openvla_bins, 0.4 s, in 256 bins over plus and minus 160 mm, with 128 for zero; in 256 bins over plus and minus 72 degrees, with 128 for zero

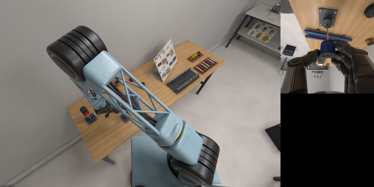R -132 107 1012, 41 12 90, -66 -64 39, 44, tips 0 -33 176, 30 29 178, 0 34 178, -30 25 177. Base. Camera 1894, 0 -56 -83

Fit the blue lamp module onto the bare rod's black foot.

127 136 140 128 128 128 47 128 128 128 128 128 128 128 128 128 128 128 128 128 128 128
